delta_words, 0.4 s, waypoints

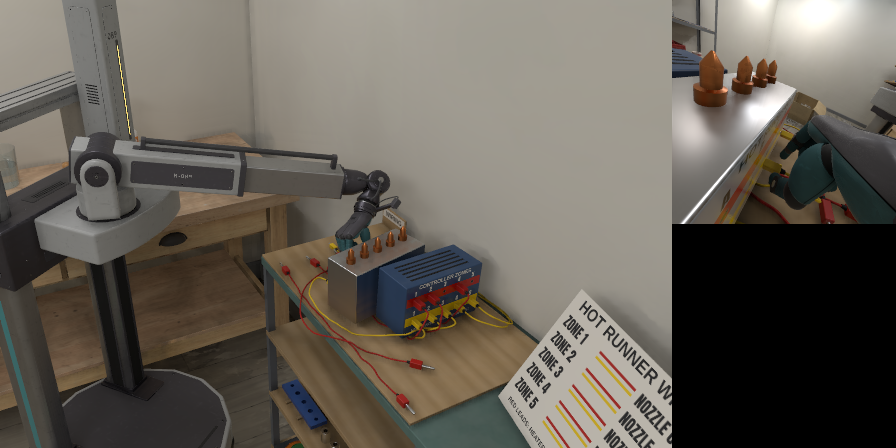R 70 957 1525, 11 91 -39, -75 -18 -64, 6, tips 16 31 121, 16 70 123, 7 33 77, -8 28 70, -18 31 62. Base. Camera 1884, 1 48 88, 100 -1 0

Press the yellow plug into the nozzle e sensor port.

R left 29 up 12 near 16 open 3t499498500i500497500m500502509r499503507l500500508 B500500500
